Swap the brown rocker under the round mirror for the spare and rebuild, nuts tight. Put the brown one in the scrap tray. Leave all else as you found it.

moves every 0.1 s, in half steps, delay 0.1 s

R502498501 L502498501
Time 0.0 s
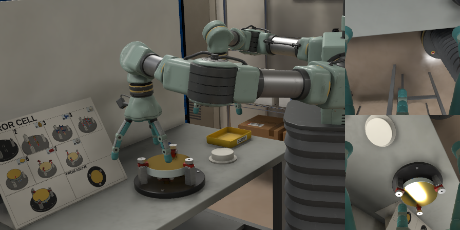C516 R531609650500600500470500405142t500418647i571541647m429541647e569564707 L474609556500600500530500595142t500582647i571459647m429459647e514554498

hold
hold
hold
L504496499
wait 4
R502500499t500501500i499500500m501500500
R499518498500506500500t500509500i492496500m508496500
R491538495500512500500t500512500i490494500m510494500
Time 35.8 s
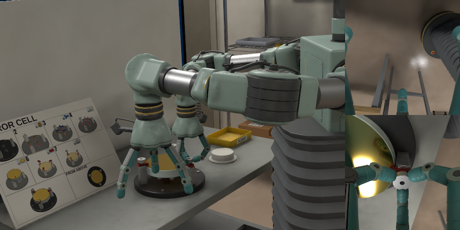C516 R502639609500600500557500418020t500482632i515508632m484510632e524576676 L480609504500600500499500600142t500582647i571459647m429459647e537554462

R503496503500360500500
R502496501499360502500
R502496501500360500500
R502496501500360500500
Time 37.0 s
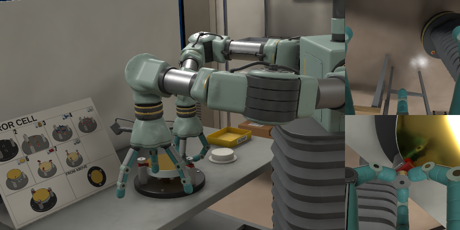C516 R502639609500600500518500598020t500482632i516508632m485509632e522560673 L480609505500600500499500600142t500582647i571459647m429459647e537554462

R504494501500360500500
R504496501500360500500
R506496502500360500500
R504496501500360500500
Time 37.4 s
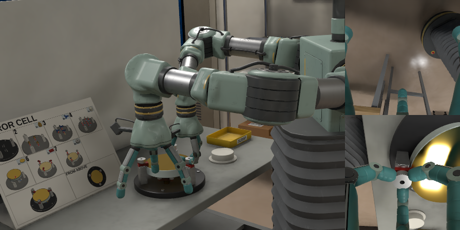C516 R502639608500600500443500582020t500482632i516508632m485510632e522555672 L480609504500600500499500600142t500582647i571459647m429459647e537554462

R504496501500360500500t500506496i491497495
R503496503500360500500
R501496502500360500500
R501496502500360500500
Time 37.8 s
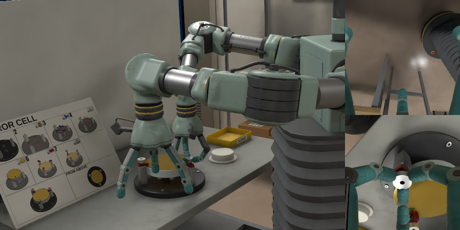C516 R502639609500600500402500518019t500482632i516508632m485510632e522551670 L480609504500600500499500600142t500582647i571459647m429459647e537554462

R504496501500366500500
R504494501499404502500
R504492501500446500500
R504488501
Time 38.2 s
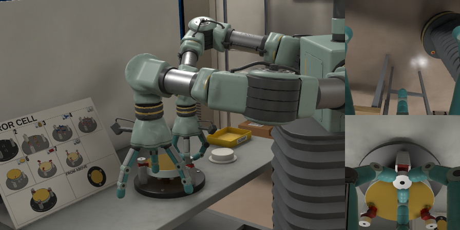C516 R502639609500600500413500451019t500482632i515508632m485510632e522548669 L480609504500600500499500600142t500582647i571459647m429459647e537554462

R504486501500494500500t500504497i493497496m507495495
Rt500503498i494498497m506496496
hold
hold
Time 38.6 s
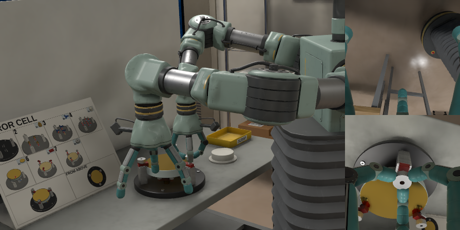C516 R503637609500600500414500448020t500482632i515508632m484510632e523547669 L480609504500600500499500600142t500582647i571459647m429459647e537554462

R501496502
hold
hold
R503480509500518500500
R505466520500536500500
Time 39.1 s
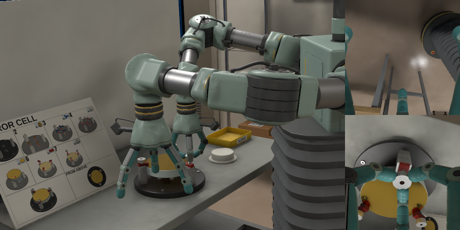C516 R502637609500600500414500449020t500482632i515508632m484510632e523547669 L480609504500600500499500600142t500582647i571459647m429459647e537554462

R509462555500556500500
R516472594500568500500
R524486632500576500500e570500608
R529500655500580500500e587508622
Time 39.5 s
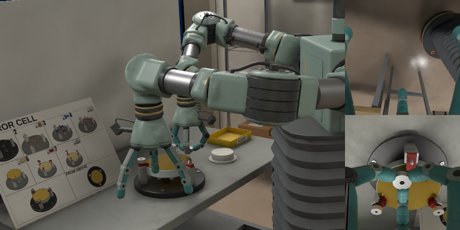C516 R504632618500600500403500477020t500482632i515508632m484510632e530545681 L480609504500600500499500600142t500582647i571459647m429459647e537554462

R533512664500580500500e599522625
R535528663498580499500e608550623
R531552649500580500500e598570606
R529576627501582498500
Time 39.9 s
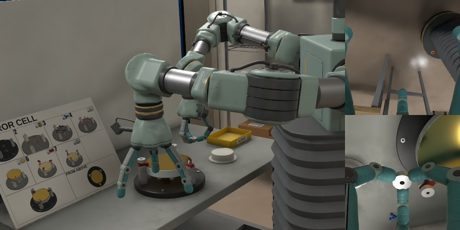C516 R508634644500600499402500522020t500482632i515508632m484510632e548551701 L480609505500600500499500600142t500582647i571459647m429459647e537554462

R520592594502582499500
R512596560502580499500
R506586531502572501500
R500568513502560501500t500505498i493498497m508494495
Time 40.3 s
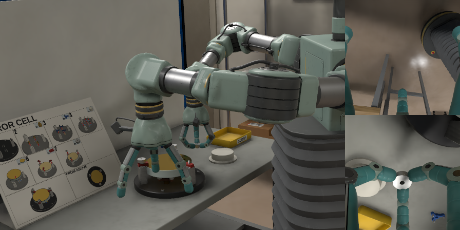C516 R511649659501600499422501563020t500482632i515508632m484510632e554562708 L480609505500600500499500600142t500582647i571459647m429459647e536553462

R499542504499540502500t500505497i492497496m509494494
Rt500506497
Rt500503498i494498497m507496496
R502498499
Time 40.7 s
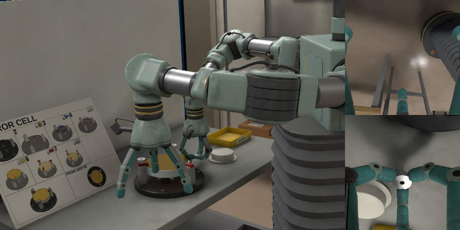C516 R511657660500600499438501578020t500482632i515508632m484509632e554566708 L480609505500600500499500600142t500582647i571459647m429459647e536553462

hold
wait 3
R503498497
hold
hold
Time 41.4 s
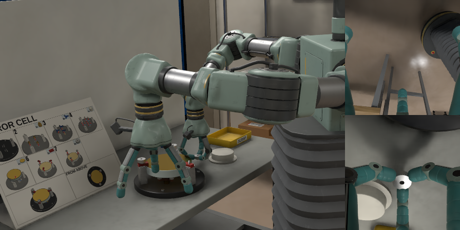C516 R511657660500600499438500579020t500481632i515508632m484509632e553566707 L480609505500600500499500600142t500582647i571459647m429459647e536553462

hold
R501508496
R499520496
R499526496
